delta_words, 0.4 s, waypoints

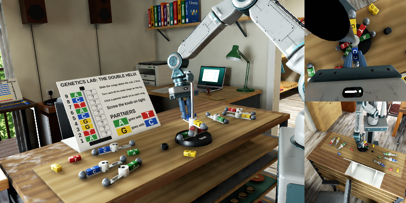R 128 300 1036, 11 96 -25, -93 1 -38, 17. Camera 401, -1 22 98, 100 6 0

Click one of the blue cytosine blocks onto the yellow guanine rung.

R down 9 near 1 close 17
